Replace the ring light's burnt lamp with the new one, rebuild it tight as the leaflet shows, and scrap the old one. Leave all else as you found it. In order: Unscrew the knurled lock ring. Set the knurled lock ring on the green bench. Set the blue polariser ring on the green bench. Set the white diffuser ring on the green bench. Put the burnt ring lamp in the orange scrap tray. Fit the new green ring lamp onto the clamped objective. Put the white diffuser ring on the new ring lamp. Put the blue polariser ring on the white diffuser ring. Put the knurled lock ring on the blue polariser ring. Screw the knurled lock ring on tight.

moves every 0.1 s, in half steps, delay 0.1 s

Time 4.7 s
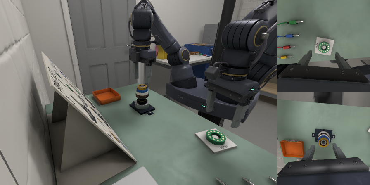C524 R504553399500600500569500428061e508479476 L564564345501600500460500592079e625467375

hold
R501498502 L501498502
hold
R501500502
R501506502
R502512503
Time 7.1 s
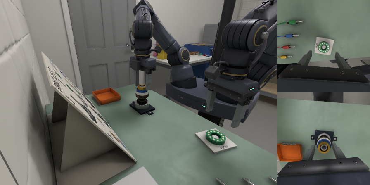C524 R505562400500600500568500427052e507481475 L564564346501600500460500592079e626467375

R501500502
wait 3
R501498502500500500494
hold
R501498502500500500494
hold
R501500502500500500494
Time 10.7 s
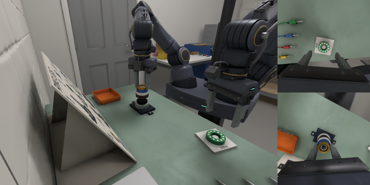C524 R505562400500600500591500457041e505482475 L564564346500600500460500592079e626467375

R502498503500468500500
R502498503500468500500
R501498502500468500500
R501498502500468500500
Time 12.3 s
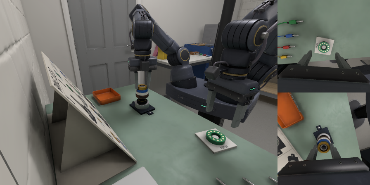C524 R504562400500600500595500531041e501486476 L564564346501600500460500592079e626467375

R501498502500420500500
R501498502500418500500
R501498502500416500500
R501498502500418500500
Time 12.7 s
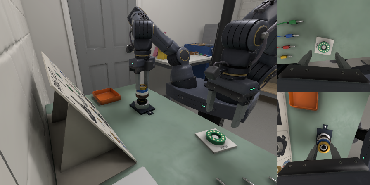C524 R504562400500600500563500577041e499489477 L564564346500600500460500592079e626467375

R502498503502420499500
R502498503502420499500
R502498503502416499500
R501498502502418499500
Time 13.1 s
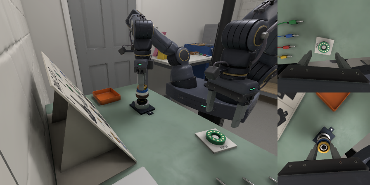C524 R504562400500600500503500600041e495493477 L564564346501600500460500592079e626467375

R501498502502418499500
R501498502500418500500
R501498502500418500500
R502498503500418500500
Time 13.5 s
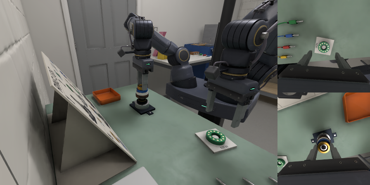C524 R504562400500600500448500585041e493497477 L564564346500600500460500592079e626467375

R501498502500418500500
R503498501500418500500
R503496501500418500500
R503496501500434500500
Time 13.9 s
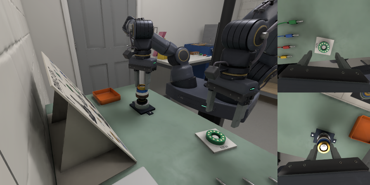C524 R504562400500600500410500543041e491500477 L564564346501600500460500592079e626467375

R501498502500464500500
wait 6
R501496502
hold
R501498502
hold
hold
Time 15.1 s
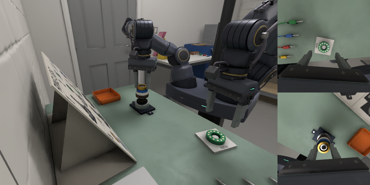C524 R504562400500600500404500529041e490501477 L564564346501600500460500592079e626467375

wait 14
R501498502500500500521
hold
hold
hold
hold
hold
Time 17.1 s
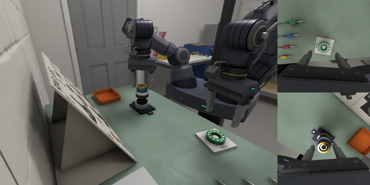C524 R504562400500600500404500529062e490501477 L564564346501600500460500592079e626467375

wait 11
R501500502500508500500
R501500502500530500500
R503498501500552500500
R503498501500564500500
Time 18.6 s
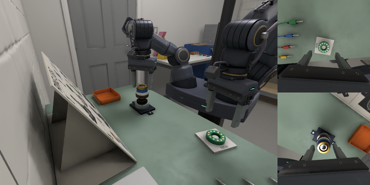C524 R504562400500600500409500541062e490501477 L564564346501600500460500592079e626467375

R501498502500566500500
R501498502498566501500
R502498503500566500500
R501498502500566500500
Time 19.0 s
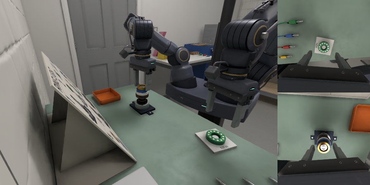C524 R504562400500600500437500578062e493496477 L564564346501600500460500592079e626467375

R501498502500566500500
R501498502501566502500
R503500501500564500500
R501498502500566500500
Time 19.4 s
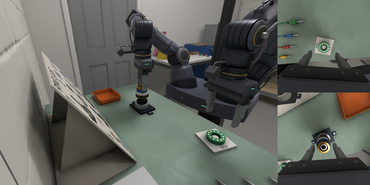C524 R504562400500600501485499599062e497491477 L564564346501600500460500592079e626467375

R501498502500566500500
R501498502501566502500
R501500502500566500500
R503498501498566501500
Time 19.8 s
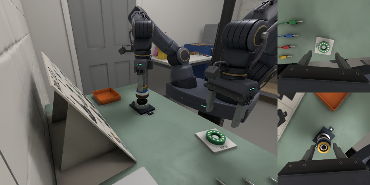C524 R504562400500600501531499595062e500487476 L564564346501600500460500592079e626467375

R501498502500564500500
R503498501500564500500
R501500502500566500500
R501498502500566500500
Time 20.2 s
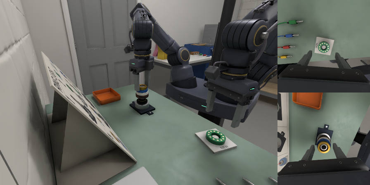C524 R504562400500600501566499575062e503485476 L564564346501600500460500592079e626467375

R501498502500564500500
R503498501500566500500
R503498501500564500500
R501498502500564500500
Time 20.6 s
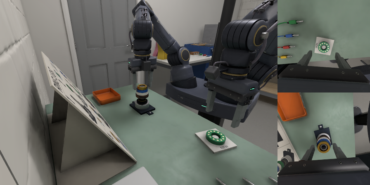C524 R505562400500600501595499532062e507481475 L564564346501600500460500592079e626467375

R501500502500564500500
R502500503500566500500
R501498502501566502500
R501498502500558500500
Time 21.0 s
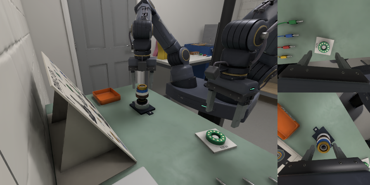C524 R505562400501600501600499492062e509479474 L564564346501600500460500592079e626467375

R503498501498534501500
hold
hold
R499498503500500500500
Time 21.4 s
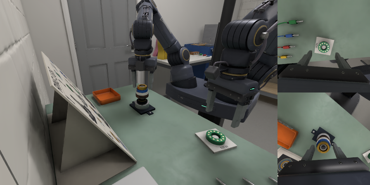C524 R505562400500600500596500471062e511478474 L564564346501600500460500592079e626467375

hold
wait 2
R501500502500500500494
hold
R501500502500500500494
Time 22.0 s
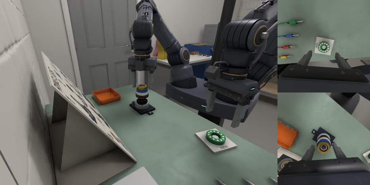C524 R505562400500600500596500471062e511478474 L564564346501600500460500592079e626467375

R501498502500500500494
hold
R503498501500500500494
hold
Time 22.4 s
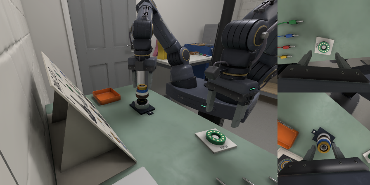C524 R504562400500600500596500471052e511478474 L564564346501600500460500592079e626467375

R501498502500500500494
hold
R501498502500500500494
hold
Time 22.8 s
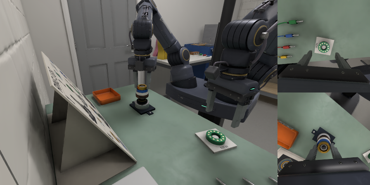C524 R505562400500600500596500471041e511478474 L564564346501600500460500592079e626467375

R501500502500500500494
hold
R501500502500500500494
hold
hold
hold
hold
hold
R501498502
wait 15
R501498502500490500500
R501498502500462500500
R501498502500434500500
